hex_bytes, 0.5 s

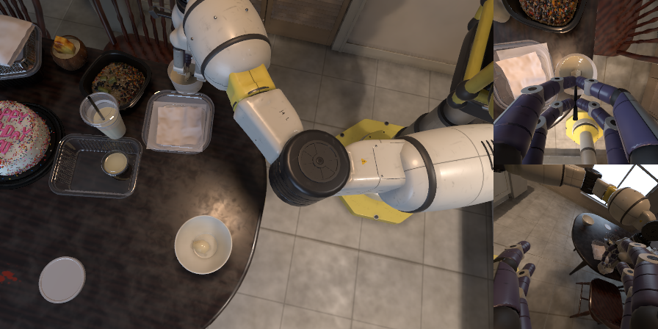R 276 580 746, -30 50 -81, -90 -43 7, 202, tips 29 -117 235, 29 116 235, -29 116 235, -29 -116 235. L -114 840 604, -9 100 1, 20 1 98, 0, tips 29 10 233, 29 -9 233, -29 -14 234, -29 14 234. Camera 946, 4 94 33, 100 -5 0

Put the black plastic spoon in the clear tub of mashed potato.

8007FE7FE7FF80080100080080080080080080080080080080080080084E8058597FE7F6808FFF800800800800800800800800800800800800
